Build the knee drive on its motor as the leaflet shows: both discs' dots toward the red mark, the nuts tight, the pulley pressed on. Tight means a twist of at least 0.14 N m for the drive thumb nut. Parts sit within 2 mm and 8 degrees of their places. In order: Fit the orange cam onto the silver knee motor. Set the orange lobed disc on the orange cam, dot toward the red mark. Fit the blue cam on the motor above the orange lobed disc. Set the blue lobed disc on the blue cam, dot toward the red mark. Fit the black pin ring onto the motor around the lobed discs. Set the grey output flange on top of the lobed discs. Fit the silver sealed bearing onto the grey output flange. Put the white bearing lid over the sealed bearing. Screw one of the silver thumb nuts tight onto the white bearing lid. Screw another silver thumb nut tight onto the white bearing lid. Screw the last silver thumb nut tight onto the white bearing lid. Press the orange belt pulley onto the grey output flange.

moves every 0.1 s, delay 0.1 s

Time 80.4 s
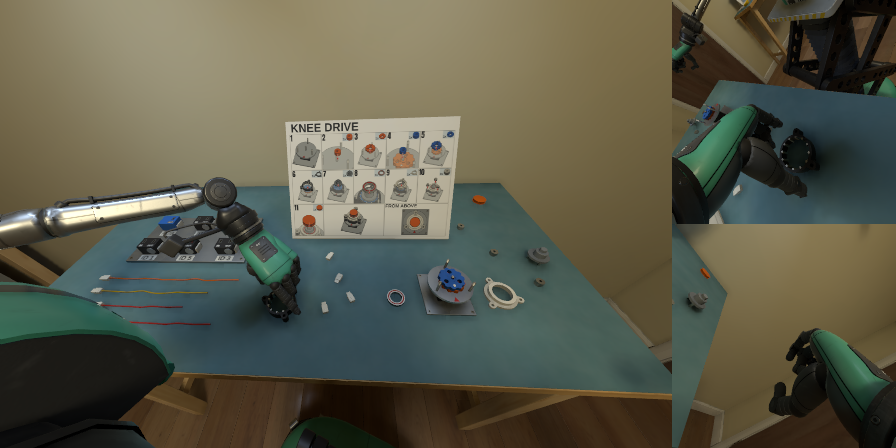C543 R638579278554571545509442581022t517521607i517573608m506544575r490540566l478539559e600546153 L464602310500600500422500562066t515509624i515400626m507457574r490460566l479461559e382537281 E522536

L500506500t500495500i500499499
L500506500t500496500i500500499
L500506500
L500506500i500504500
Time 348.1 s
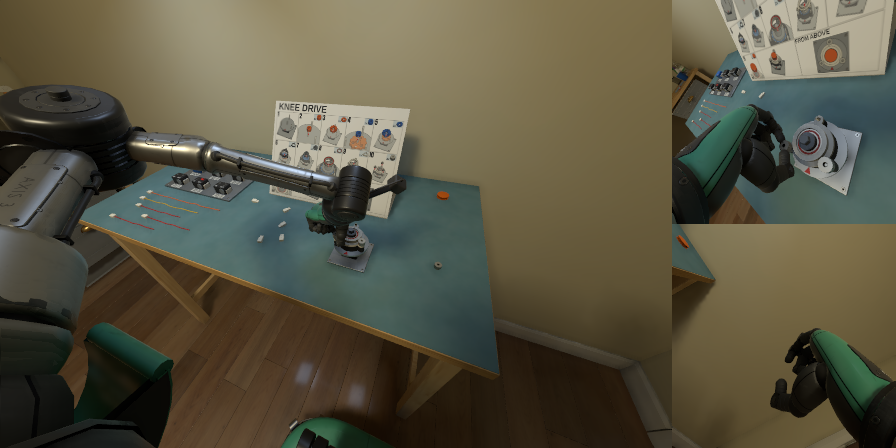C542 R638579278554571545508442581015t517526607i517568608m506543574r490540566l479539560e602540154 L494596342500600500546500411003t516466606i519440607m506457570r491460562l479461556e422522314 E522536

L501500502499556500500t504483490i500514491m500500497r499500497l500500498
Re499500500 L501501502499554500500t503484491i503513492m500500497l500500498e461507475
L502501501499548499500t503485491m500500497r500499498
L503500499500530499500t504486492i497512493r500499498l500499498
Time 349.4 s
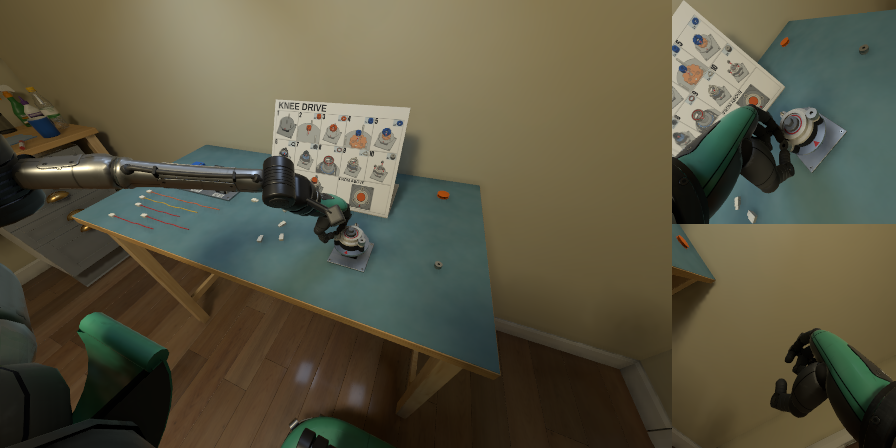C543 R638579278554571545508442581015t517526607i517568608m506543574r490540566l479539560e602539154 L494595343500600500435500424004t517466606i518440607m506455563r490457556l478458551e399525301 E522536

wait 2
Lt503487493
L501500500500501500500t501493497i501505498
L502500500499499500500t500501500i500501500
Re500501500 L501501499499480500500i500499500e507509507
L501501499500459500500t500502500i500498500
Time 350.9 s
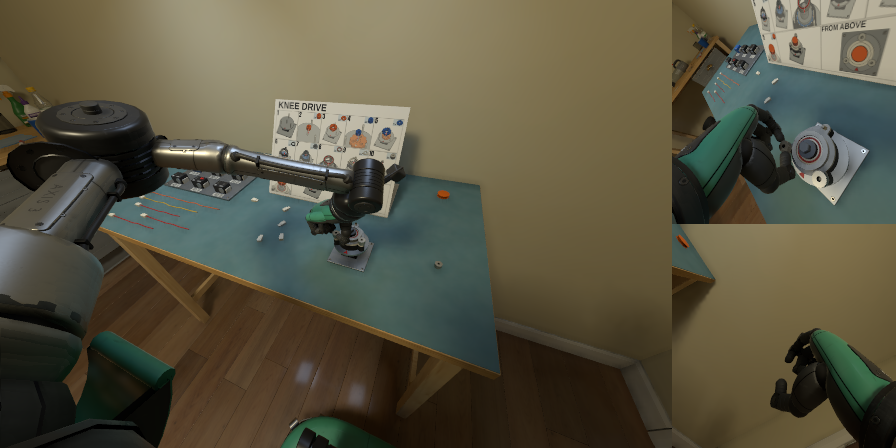C543 R638578278555571545508442581015t517526607i517568608m506543574r490540566l479539560e602539154 L494596341502600499574498433007t517469607i518438607m506455564r490458557l478459552e431526317 E522536

L499499501500517500500t503483491i503514492m500499500r500500501l500499500
L498499502499541500500t503479488i503518489m500500497r500500497l501500497e472492492
L499499503500553500500t502484491i502513492m500500497r500500497l501500497
L500500503500557500500t502482490i501515491m500500497r500500497l501499498e451495482
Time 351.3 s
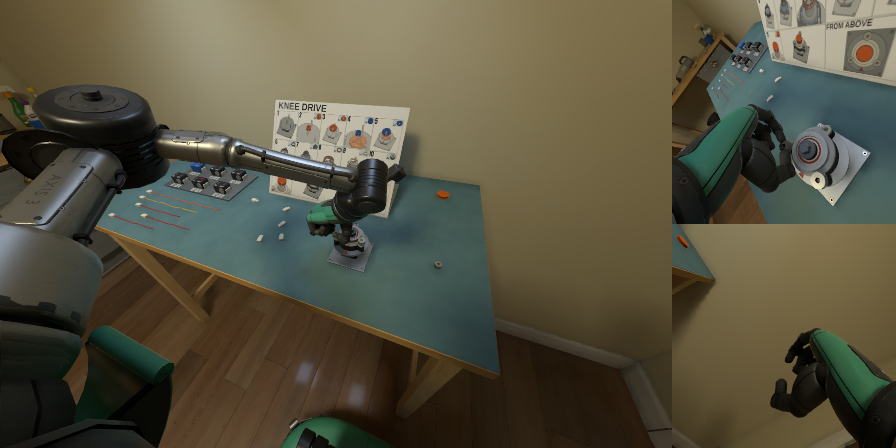C543 R638579278554571545508442581015t517526607i517568608m506543574r490540566l479539560e602539154 L494596341500600499563499422004t517467606i520440607m506456571r490460563l479460557e429523317 E522536

L500500503499557500500t503482489i502516490m500500497r500499497l500500498
L500500503499557500500m500500497l500500498
L501501502500555500500t502483490i503514491m500500497r500499497l500500498e457508475
L502501502500552499500t501484491i503513492m500500497l500499498
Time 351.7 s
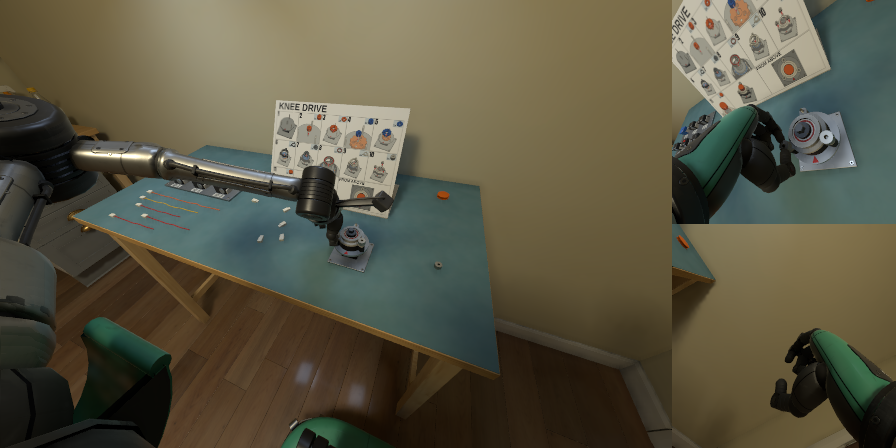C543 R638579278554571545508442581015t517526607i517568608m506543574r490540566l479539560e602539154 L494596342500600499485499401003t518466606i518440607m507456567r490459559l479460554e409523308 E522536

L502501501499541499500t500492496i501507496m500500499r500500499l500500499
L502501500500522499500t501500500i499501500m500500502r500500501l500500501
L502501499500496500500t500501500i498499500
L501501499500469500500t500502500e511509510
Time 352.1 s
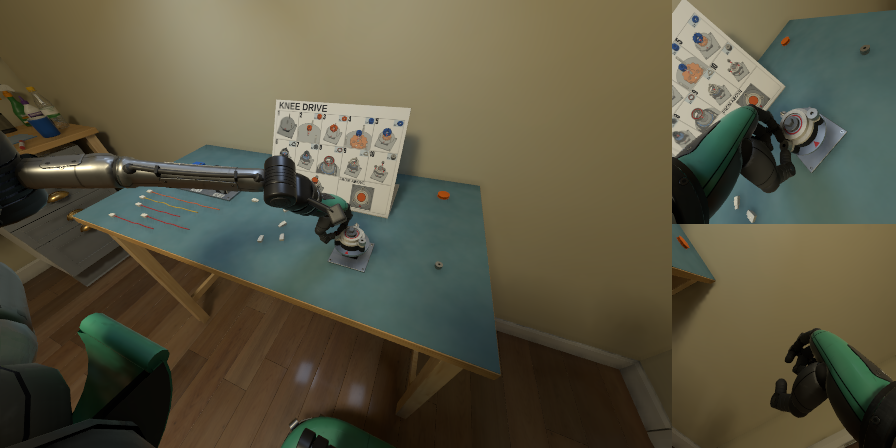C543 R638579278555571545508442581015t517526607i517568608m506543574r490540566l479539560e602539154 L494595343500600500434500425003t518466606i518440607m507456565r490459558l478460553e399525301 E522536

L500500499500452500500
L500500499501443500500
L500499499501440500500e548496529
L500499498501440500500t501500500e553492526
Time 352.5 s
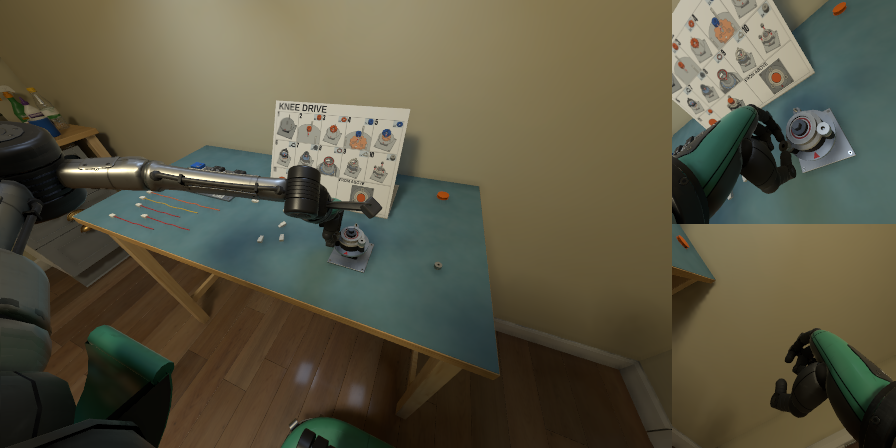C543 R638579278555571545508442581015t517526607i517568608m506543574r490540566l479539560e602539154 L494596342500600499487499401006t518468606i518438607m507456567r490459559l478460554e408528308 E522536

L500498499501440501500
L501498499501440501500e552500517
L501499498500450501500t500499500m500500507r500501507l501501506e544497511
L500498499500473502500t500494498i501504499m500500506r500501506l501501505
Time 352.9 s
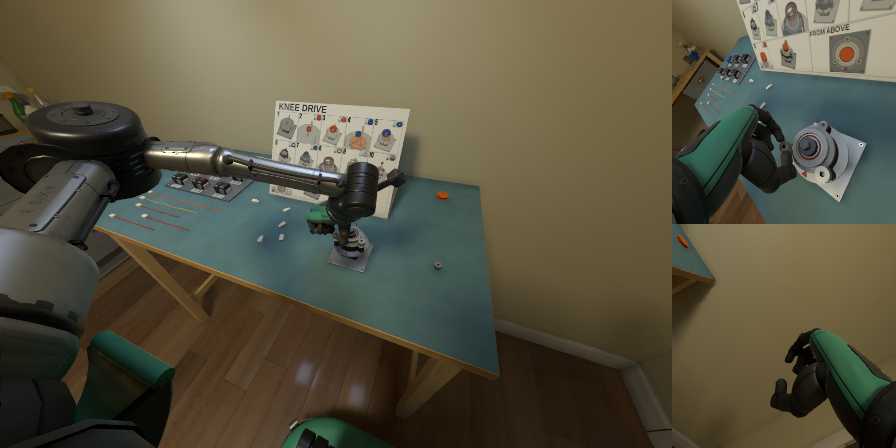C543 R638579278554571545508442581015t517526607i517568608m506543574r490540566l479539560e602539154 L494596342501600499567499426007t518469607i518438607m507456567r490459559l478460554e429527317 E522536

L500498501500501501500t501486493i502512494m500500503r500500503l501500502
L499499502500529500500t503478487i504519488m500500497r500499497l500500498e482493495
L498500503500548500500t503480489i504517490r500500497l501500497
L499500503500556500500t504479488i504518489m500500497r500500497l501500498e454492484
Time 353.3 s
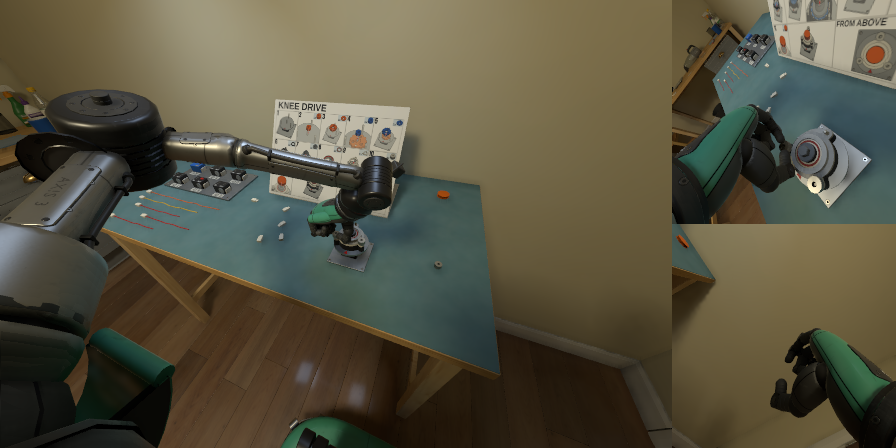C543 R638578278554571545508442581015t517526607i517568608m506543574r490540566l479539560e602539154 L494595341500600499570499429003t517467606i518440607m507456571r490459563l479460557e430524317 E522536

L499500503500557500500i504517489m500500497r500500497l501499498
L500501503500557500500t503481489i503516490m500500497l500500498
L501501502499556500500t503483490i503515491m500500497r500499497l500500498
L501501502499553500500t503484491i503514492m500500497l500500498e463507476
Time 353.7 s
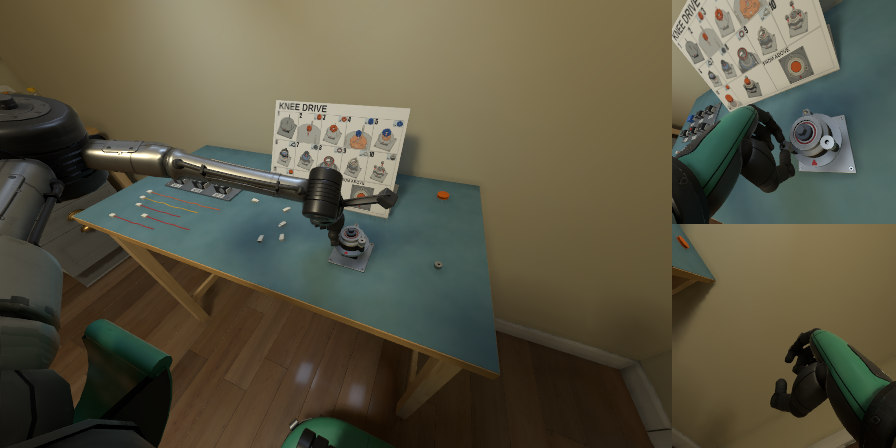C543 R638579278554571545508442581015t517526607i517568608m506543574r490540566l479539560e602539154 L494596342500600500495500400003t517466606i518440607m507456567r490459559l479460554e411524310 E522536

L502501501499548499500t503486492i501513493r500499498l500499498
L502501501500530499500i501512493m500499498
Lt502487493i502511494r499499498l500499499
L501501500m500499499l500499499
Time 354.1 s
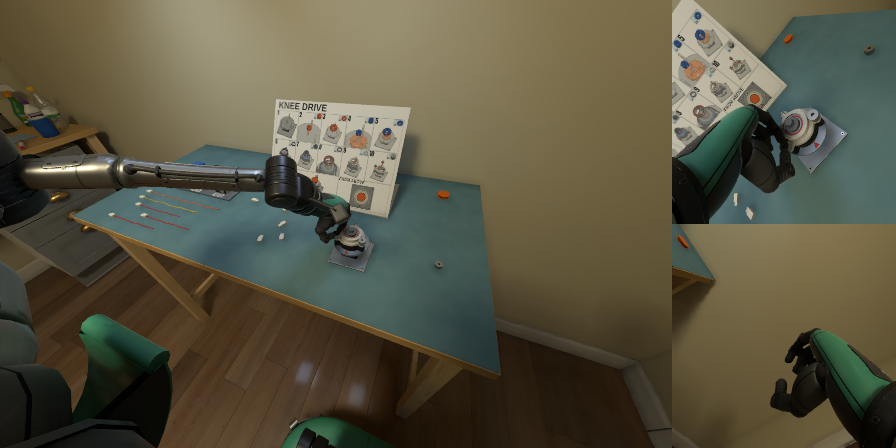C543 R638579278555571545508442581015t517526607i517568608m506543574r490540566l479539560e602539154 L494595343500600500436500423003t517467606i518440607m507456564r490458557l479459552e399526302 E522536

Lm500499499r499499499
L501500500500500500500t502488494
Lr500499500
hold
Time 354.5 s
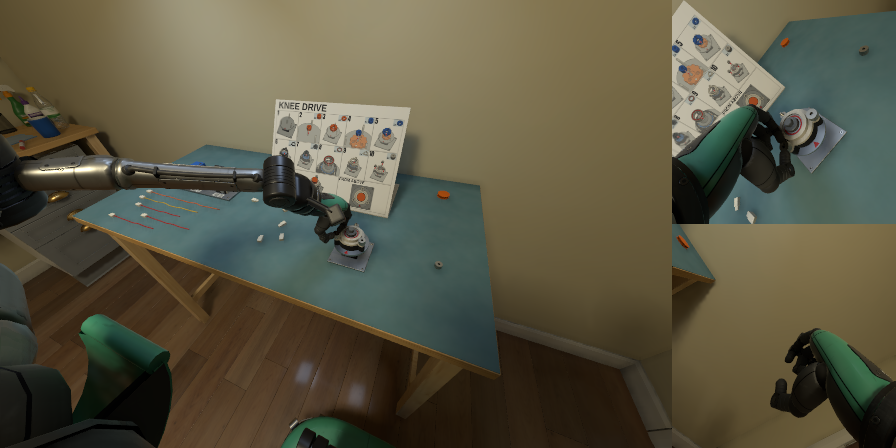C543 R638579278554571545508442581015t517526607i517568608m506543574r490540566l479539560e602539154 L494595343500600500434500424004t517466606i518440607m507455563r490458556l478459551e399526301 E522536

hold
L501500500499501500500t502490495i502509495
L501501500499498500500t501496498i501504498
L501501499500479500500t500501500i500499500
L500501498500459500500t500501500
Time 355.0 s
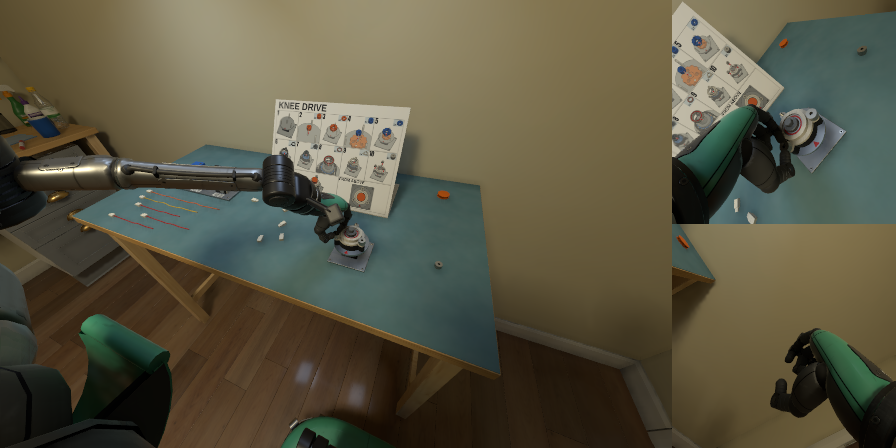C543 R638579278554571545508442581015t517526607i517568608m506543574r490540566l479539560e602539154 L494595343500600500434500424004t517467606i518440607m507455563r490457556l478458551e399526301 E522536

L500500498500446500500t500502500i499498500
L500500499501441501500
L500499499501440501500e552493528
L500499499501440501500
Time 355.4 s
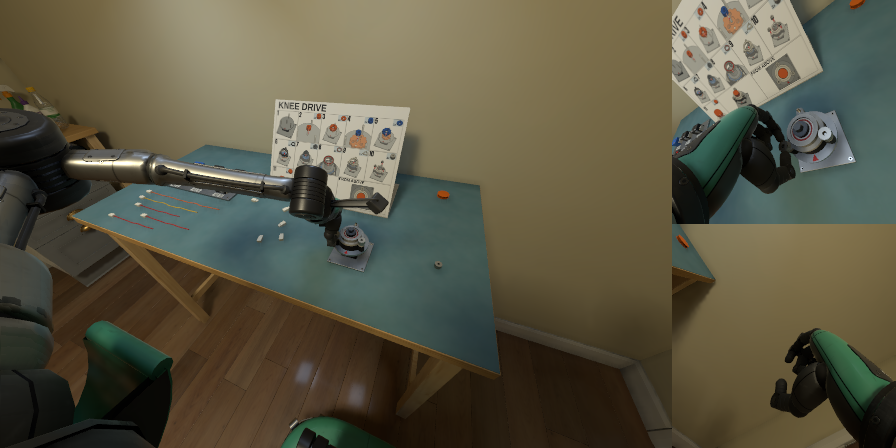C543 R638579278555571545508442581015t517526607i517568608m506543574r490540566l479539560e602539154 L494596342501600499498499400007t517469606i518438607m507455563r490457556l478458551e411525310 E522536

L500498498501440501500e551501519
L501500497501442501500t501500500i500501501m500502509r500502507l501502506e549499514
L501499499501460501500t501498499i500501500m500502511r500503510l501502508
L500498500500486501500t501491496i501507497m500501508r500502507l501502506e513496502
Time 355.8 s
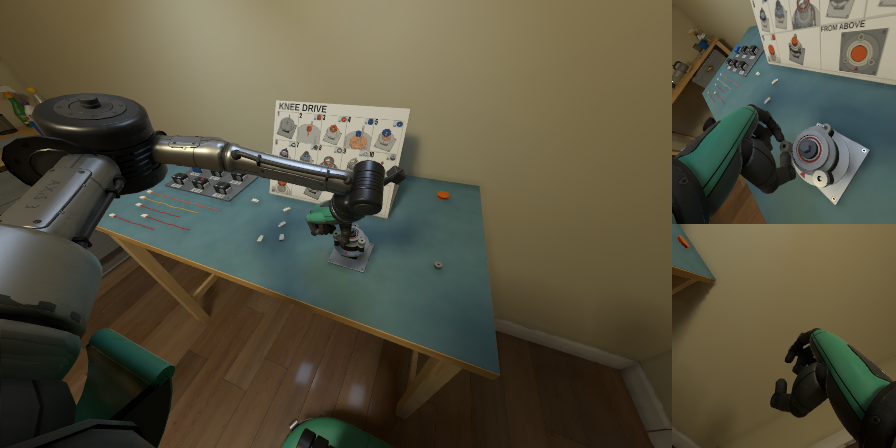C543 R638579278554571545508442581015t517526607i517568608m506543574r490540566l479539560e602539154 L494596341501600500574499433008t517469607i518438607m507455564r490458557l478459552e431525318 E522536

L499498501500516500500t503482491i503515491m500499500r500500501l500500501
L499499502500540500500t503478488i504519488m500500497r500500497l500500497e471490492
L499499502500553500500t503483492i503514492m500500497r500500497l501500497
L499500503500557500500t502482491i503515491m500500497r500500497l501499498
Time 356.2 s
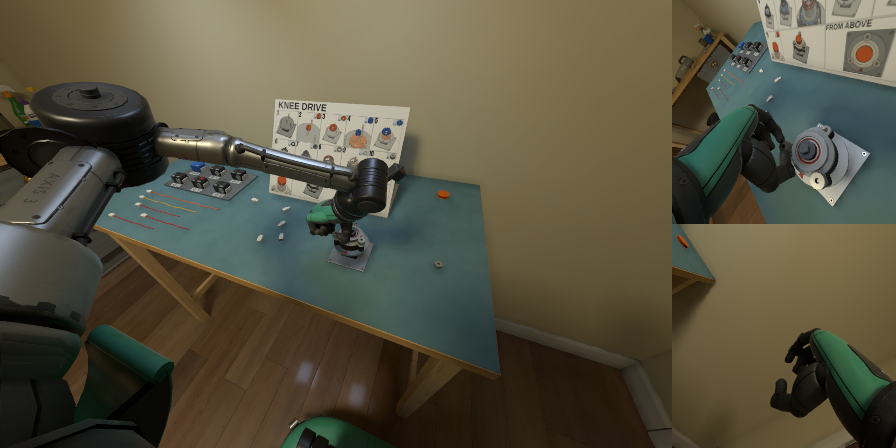C543 R638579278554571545508442581015t517526607i517568608m506543574r490540566l479539560e602539154 L494596341501600500570499429004t517467606i518440607m507456571r490459564l479461558e429522316 E522536

L500500503500557500500t502482490i503516490m500500497r500500497l501499498e449502478
L501501503500557500500t502483490m500500497l500499498
L502501502499555500500t502485491i502514491m500500497r500499497l500500498
L502501501499552500500t502486492i501513492m500500497l500500498e468507479
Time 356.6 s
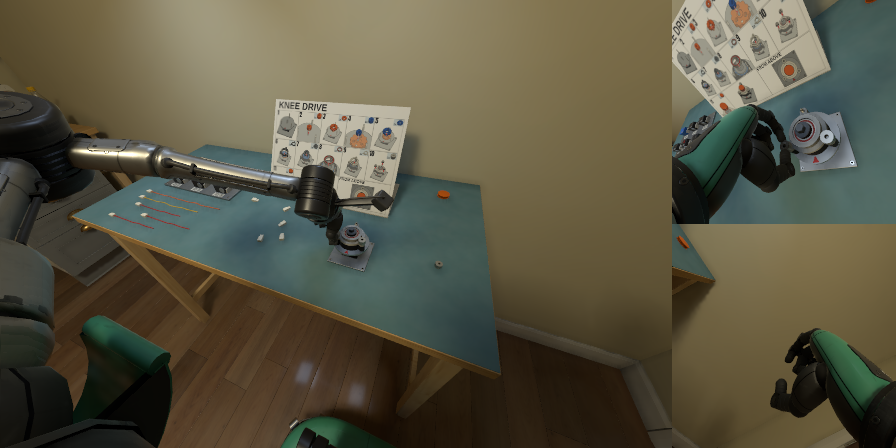C543 R638578278554571545508442581015t517526607i517568608m506543574r490540566l479539560e602539154 L494595342500600500485500401003t517466606i520440608m507456567r490460560l479460554e409523308 E522536

L502501501500540499500t501493496i500507496m500500499r500500499l500500499
L502501500500521499500t499500500i501500500m500500502r500501501l500500501
L503501498500496500500t499501500i500499500e501506501
L502501498500470500500t499502500i501498500e510511510
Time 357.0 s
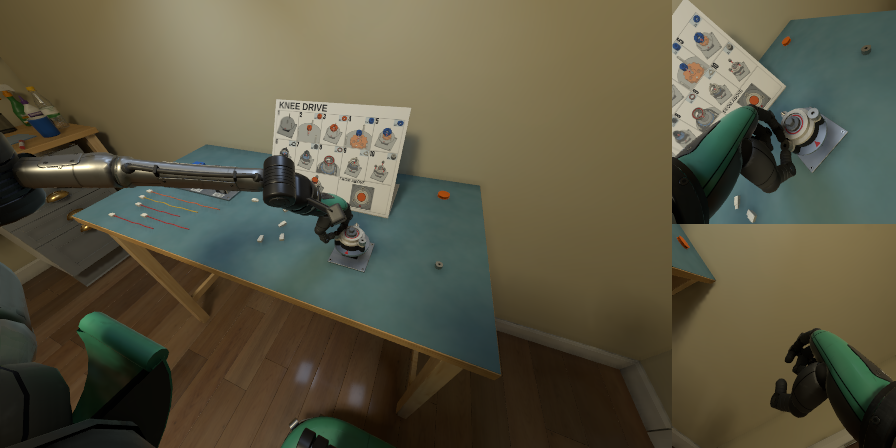C543 R638579278555571545508442581015t517526607i517568608m506543574r490540566l479539560e602539154 L494595343500600500434500425003t518467606i520440607m507456565r490459558l478460553e399525301 E522536

L501501498500452500500
L500500498500443500500
L500499499501440501500i500499501e550495530
L500499499501440501500e555491527
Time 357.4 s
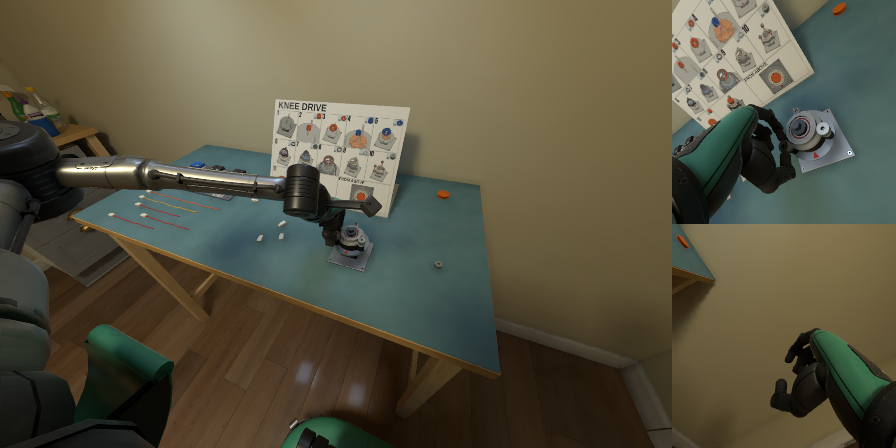C543 R638579278555571545508442581015t517526607i517568608m506543574r490540566l479539560e602539154 L494596342501600499487499401006t517468606i521438607m507456567r490460559l478460554e407527308 E522536

L500498498501440501500
L500498498501440501500e553501517
L500500498501449502500i498501500m499500508r500500507l501501506e544496511
L501498499501473502500t501495498i498505498m499500507r500500506l501501505
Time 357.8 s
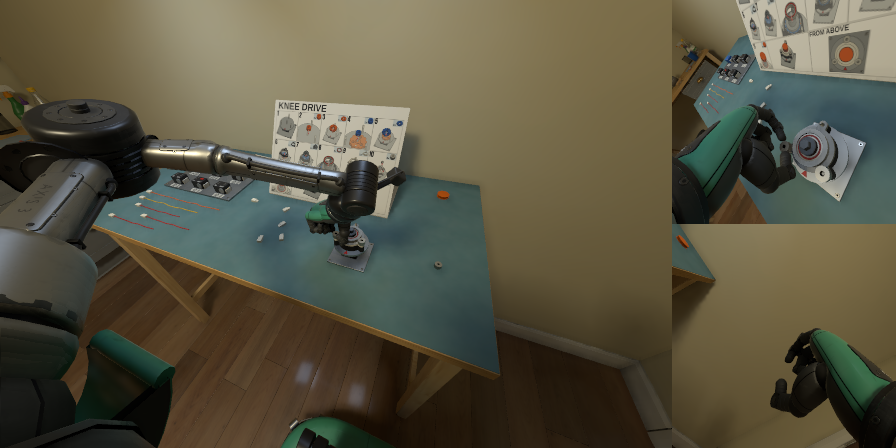C543 R638579278554571545508442581015t517526607i517568608m506543574r490540566l479539560e602539154 L494596342502600499567498426007t517469606i520437608m507456567r490460559l478460554e428526317 E522536

L500498501500501501500t502487494i500512493m500500503r500499503l500500502
L498500501500529500500t504479488i503518488m500500497r500499497l500500498e482494495
L498500502500548500500t502482490i503516490r500500497
L498500502500556501500t503480489i504517489m500500497r500500497l501499498e456496485
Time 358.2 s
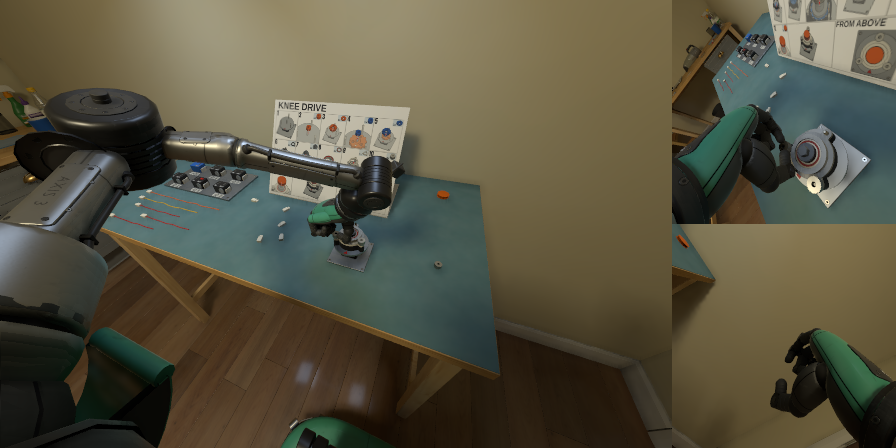C543 R638579278554571545508442581015t517526607i517568608m506543574r490540566l479539560e602539154 L494595341501600500570499429004t517467605i518440607m506457571r490459563l479460557e430523317 E522536

L499500503500557500500t502481489m500500497r500500497l501499498
L500501503500557500500t503482490i503516490m500500497l501499498e448504475
L500501503500556500500t502483491m500500497r500499497l500500498
L501501502500553500500t502484491i503515491m500500497l500500498
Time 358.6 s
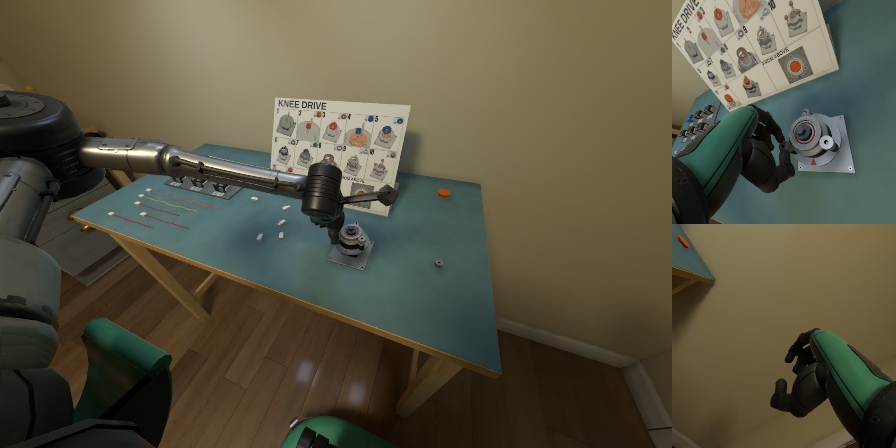C543 R638578278554571545508442581015t517526607i517568608m506543574r490540566l479539560e602539154 L494595342500600499495499400003t517466606i518440607m506457567r490459560l479460554e411523309 E522536

L501501502500547500500t502485492i503514492m500500497r500499498l500500498e473506481
L501501502500530499500t502486492i503513492m500499498r499499498l500499498
Lt502487493i501512493m500499498
Lt500487493r499499499
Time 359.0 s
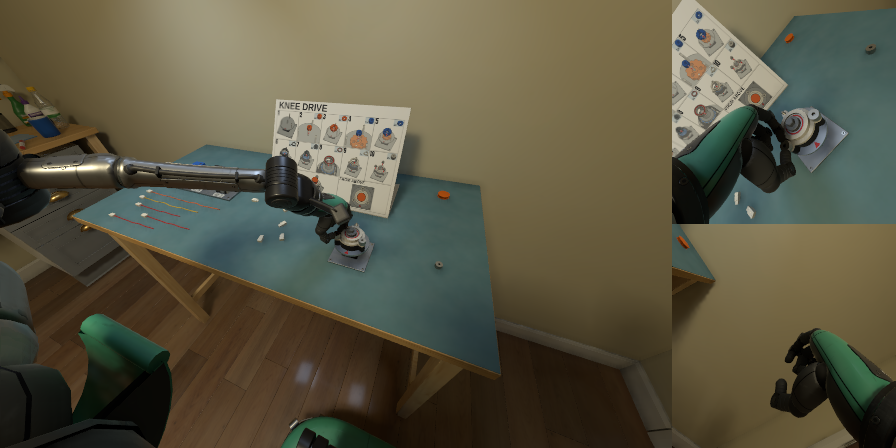C543 R638579278555571545508442581015t517526607i517568608m506543574r490540566l479539560e602539154 L494595343500600500436500423003t519466606i520440607m506456564r490458557l479459552e399526301 E522536

Lm500499499r500499499
Lt500488494i501511494
hold
L500500500
hold
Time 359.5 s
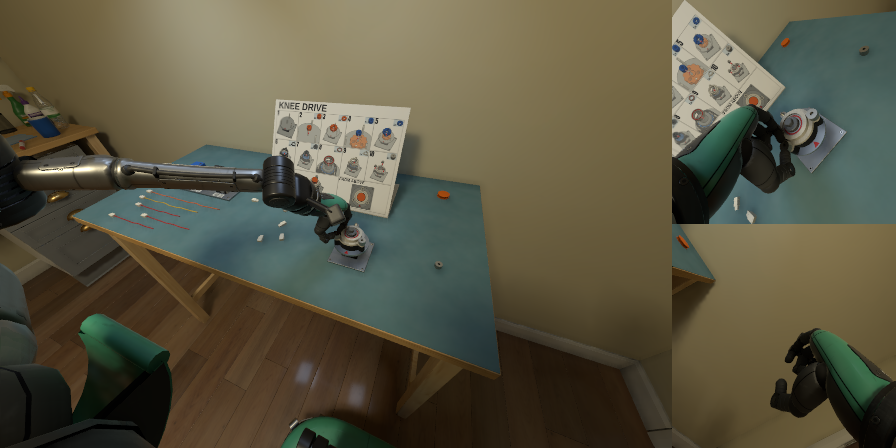C543 R638579278555571545508442581015t517526607i517568608m506543574r490540566l479539560e602539154 L494595343501600500435500424004t517466606i518440607m506455563r490457556l478459551e399526301 E522536

hold
hold
L501501500500501500500t501490495i502510495
L502501500500499500500t500496498i501504498
L502501499500481501500t500501500i500499500e507508507
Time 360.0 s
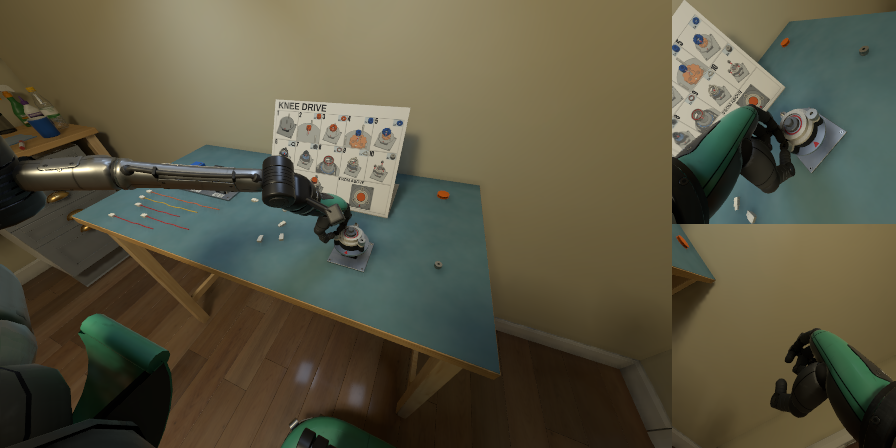C543 R638579278554571545508442581015t517526607i517568608m506543574r490540566l479539560e602539154 L494595343501600500435500424004t517466606i518440607m506455563r490457556l478459551e398526301 E522536

L501501498500460501500
L500501498500446500500t500502500i499498500
L500500499501442500500
L500499499501441500500t501501500e551497528
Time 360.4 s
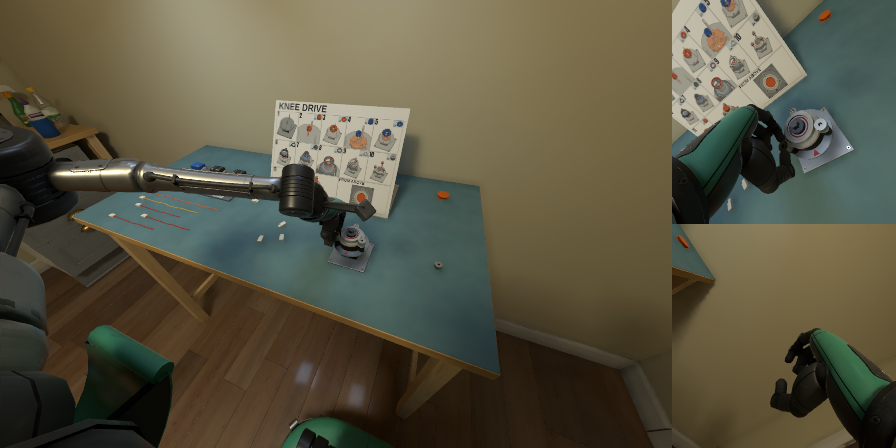C543 R638579278554571545508442581015t517526607i517568608m506543574r490540566l479539560e602539154 L494596342500600499477499403006t517468606i518438608m506455563r490457556l478459551e405528307 E522536

L500499499501440501500e555495525
L500498498501440501500
L501498498500442501500i500501500m500502509r500502507l500502506e552494514
L501499498500461502500t500498500m500502511r500502510l501502508e536488507
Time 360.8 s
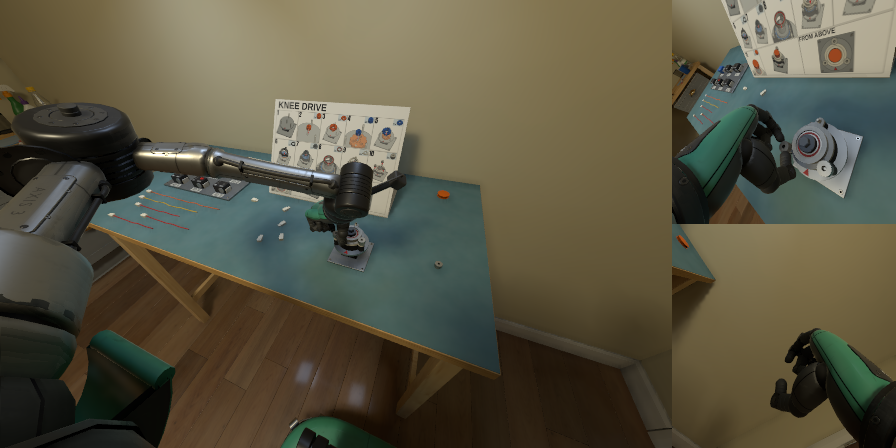C543 R638578278555571545508442581015t517526607i517568608m506543574r490540566l479539560e602539154 L494595342501600500559499419007t517469606i518438607m506455563r490457556l478459551e426527316 E522536

L500498500500486502500t501491496i502508496m500501508r500502507l501502506
L499499501500517501500t503483491i503516491m500499500r500500501l501500500
L498502501500541500500t503482490i504517490m500500497r500500497e470492492
L499501502500554500500t502482491m500500497
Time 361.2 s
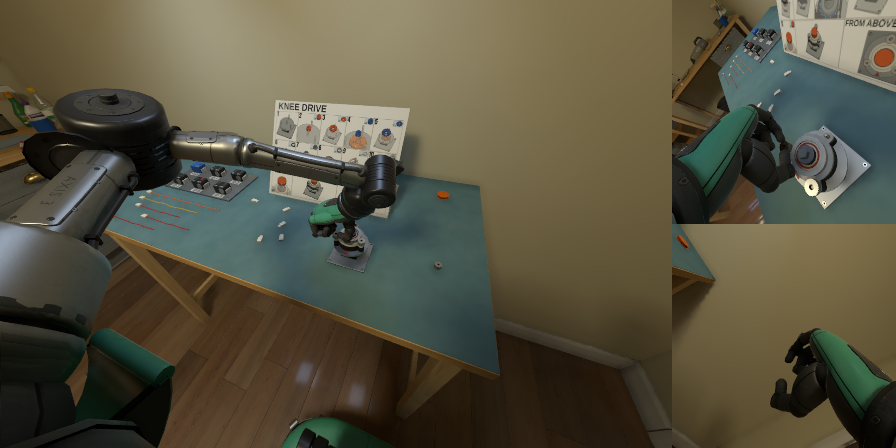C543 R638579278554571545508442581015t517526607i517568608m506543574r490540566l479539560e602539154 L494596342500600499576500435004t517467605i520439607m506457572r490460564l479461558e432524318 E522536

L500502503499557500500t503481490m500500497r500500497l500500498
L500502502499557500500t502481489i504518489m500500497r500500497l500500498e448502478
L500502502500557500500i504517489m500500497l500499498
L501503502500555500500t502483490i504516490m500500497r500499497l501499498
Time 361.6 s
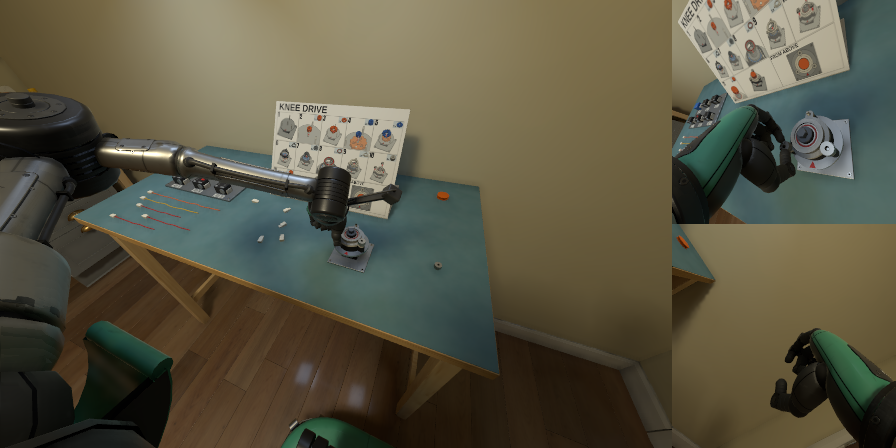C542 R638579278554571545508442581015t517526607i517568608m506543574r490540566l479539560e602540155 L494595342500600499506499400003t518466606i518439607m506456567r490460560l479461555e414523311 E522536

L501503502499553500500t501484491i503516491m500500497l500499498
L502503502499541500500t501491496i502508496m500500499r500500499l500500499e480502486
L502503501500522500500t499500500i500501500m500500502r500501501l500501501
L502503500500496500500t500501500i499499500e499506500
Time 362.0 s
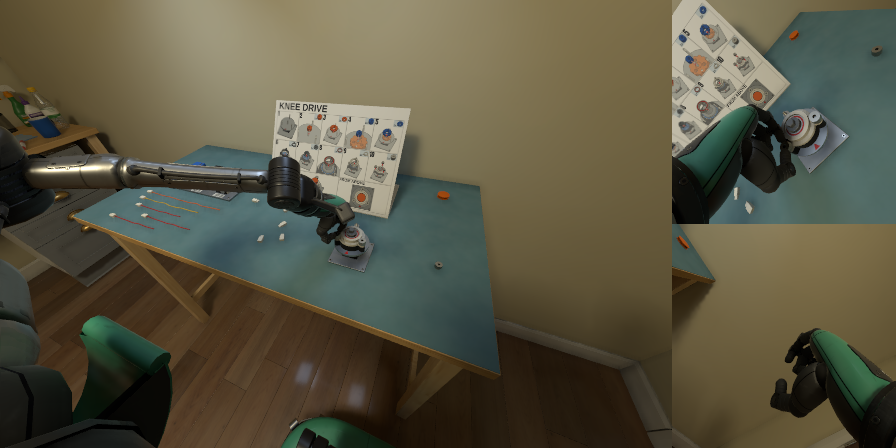C543 R638579278554571545508442581015t517526607i517568608m506543574r490540566l479539560e602539154 L494595343500600499443499418003t518466606i519439607m506456564r490459558l479459553e400526302 E522536

L501503499500470500500i499498500e510513510
L500502499500452500500
L500501499501443500500
L500499499501440500500
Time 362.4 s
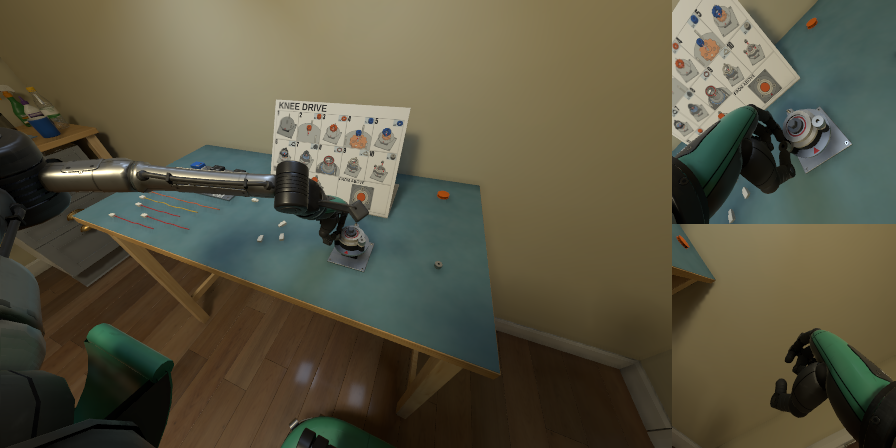C543 R638579278555571545508442581015t517526607i517568608m506543574r490540566l479539560e602539154 L494595342500600499467499406005t517467605i518438607m506456567r490460559l479461554e404528305 E522536

L500499498501440500500e553492526
L501499498501441501500t501500500
L501498499501441502500e554496517
L500500498500450502500t500501501i500503501m500500508r500500507l500500506e543489510
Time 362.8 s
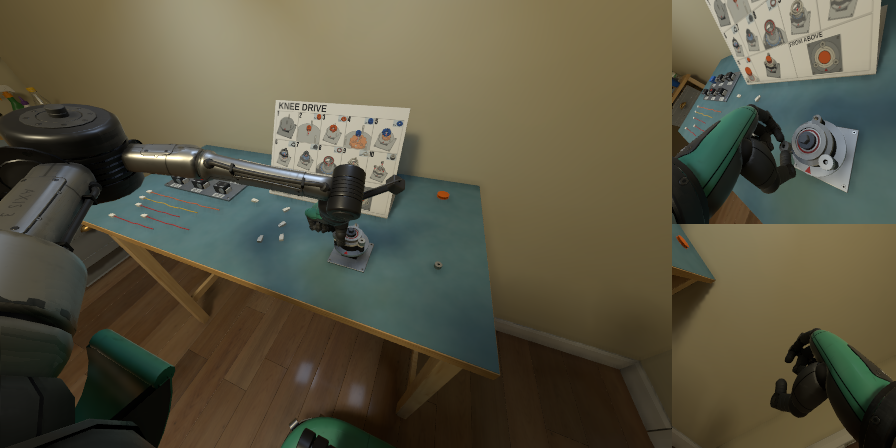C543 R638579278554571545508442581015t517526607i517568608m506543574r490540566l479539560e602539154 L494596342502600499540499408006t517468606i518438607m506456567r490460559l479461554e423527316 E522536

L500499499500473501500t500493498i501506498m500500507r500500506l500500505
L500498501500501501500t502484492i503514492m500500503r500499502l500500502
L499499502500529501500t504477487i504519487m500500497r500500497l501499497
L499499503500548500500t503482490i503516490r500500497l501499497e466492490
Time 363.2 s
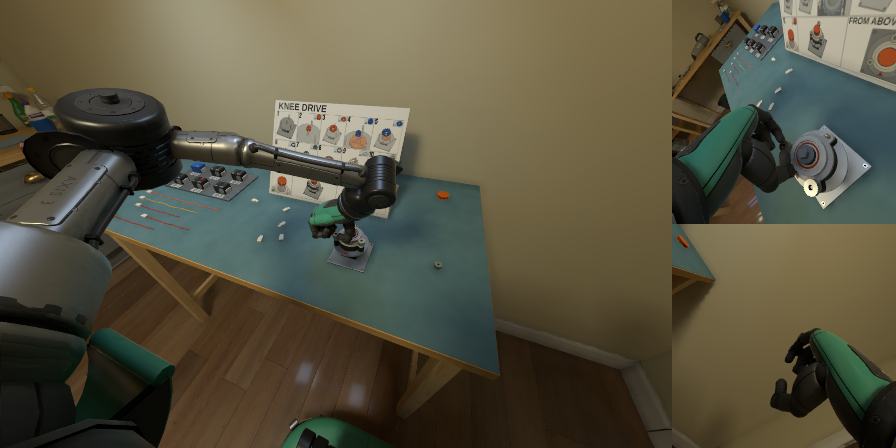C543 R638579278554571545508442581015t517526607i517568608m506543574r490540566l479539560e602539154 L494596341501600499582499442004t517467606i518440608m506457573r490460565l478461558e434524318 E522536

L499500503500556500500t504480489i503517489m500500497r500500497l501499498
L500500503500558500500t504481490i503517490m500500497r500500497l500500498e450499480
L500500503499558500500t504483491i503515491m500500497l500500498
L501501503499556500500t503484491i503514491m500500497r500500497l500500498e452506474
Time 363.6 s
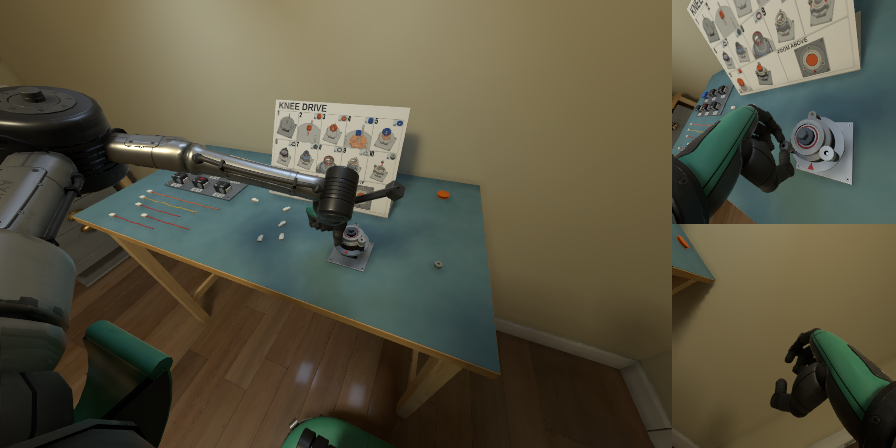C543 R638578278554571545508442581015t517526607i517568608m506543574r490540566l479539560e602539154 L494595342500600499516499401003t516466606i518439608m506457568r491460560l479460555e417522312 E522536

L502501502500553499500t503485492i503513492m500500497l500499498
L502501502500548499500t503486492i503512493m500500497r499499498l500499498
L502501501500530499500t503487493m500499498
L502501500500512499500r499499499l500499499
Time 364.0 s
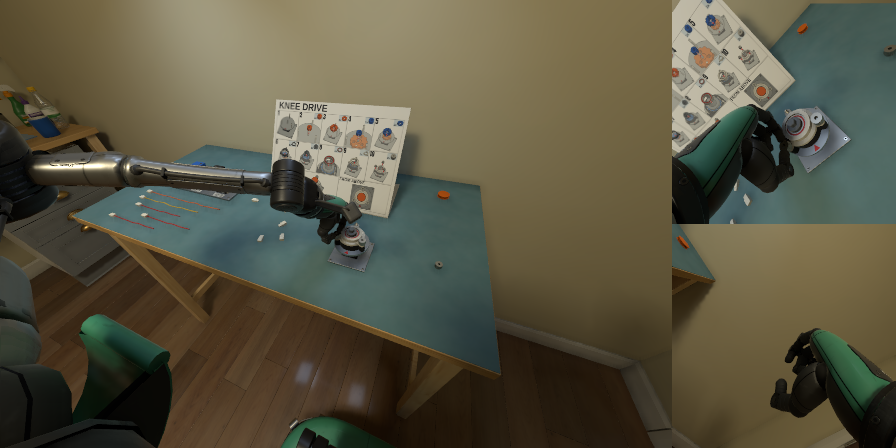C543 R638578278555571545508442581015t517526607i517568608m506543574r490540566l479539560e602539154 L494595343500600499443499418003t516466606i519440608m506457565r490460557l479459552e401525303 E522536

L503501499i501511494m500499499r500498499
Lt501487493m500499499
hold
L501500500500500500500i500510494
hold
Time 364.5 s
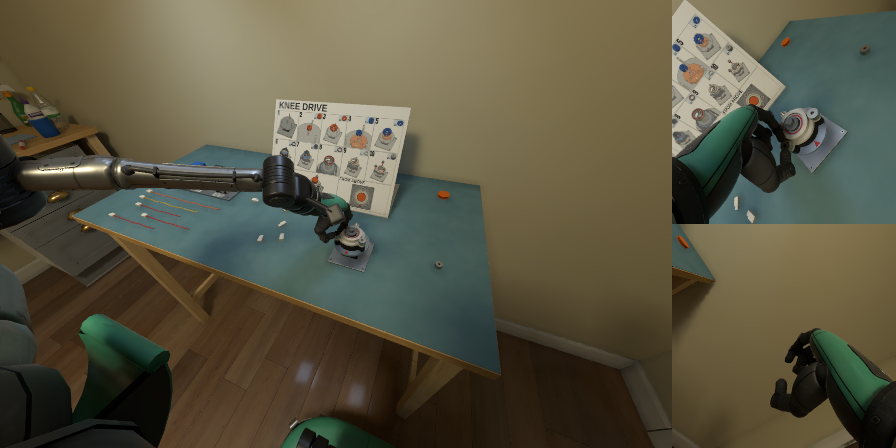C543 R638578278555571545508442581015t517526607i517568608m506543574r490540566l479539560e602539154 L494595343501600500435500424004t518466606i520440608m506455563r490458556l478458551e399526301 E522536

hold
hold
L500500500
hold
hold
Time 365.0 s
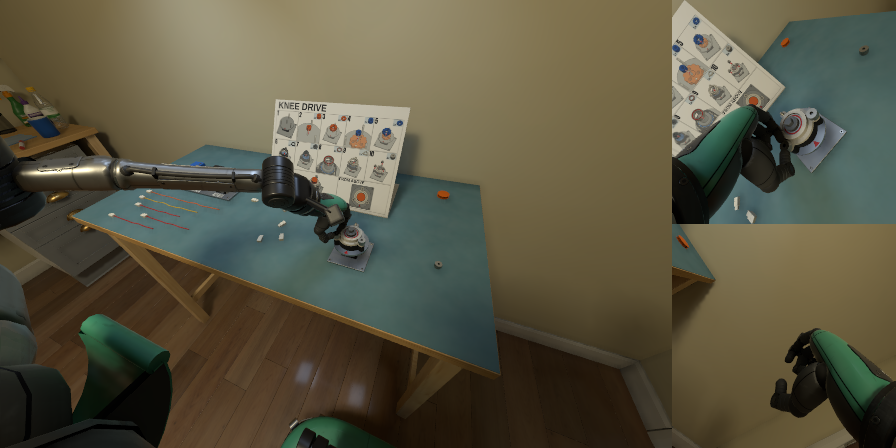C543 R638579278554571545508442581015t517526607i517568608m506543574r490540566l479539560e602539154 L494595343501600500435501424004t517466606i518440607m506455563r490457556l478458551e398526301 E522536

hold
Lt502488494i502510495
L501500500500501500500t501494497i501505498
L502501500500499500500t500501500i500501500
L502501499499481500500i500499500
L500501499500459501500t500502500i500498500
L500500499500446501500
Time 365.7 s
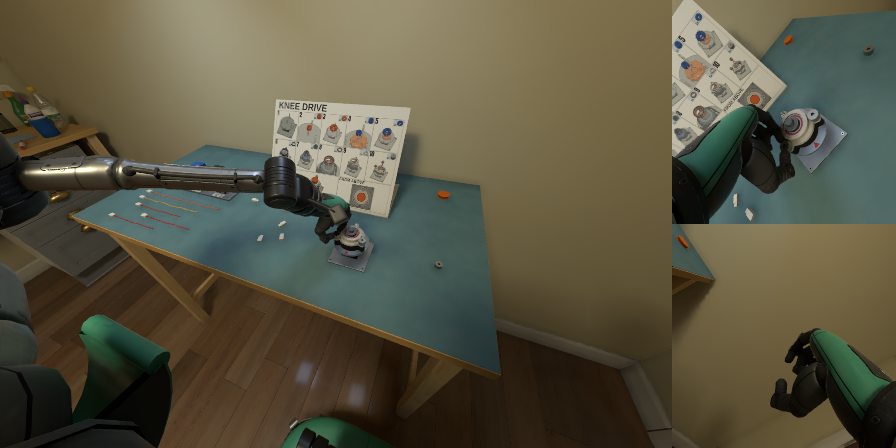C543 R638578278555571545508442581015t517526607i517568608m506543574r490540566l479539560e602539154 L494595343501600499443500418005t517467606i518439608m506455563r490457556l478458551e400526302 E522536

L500499499501442500500
L500499498501441500500e551495527
L500499498501441501500
L501499498501440502500e554502520
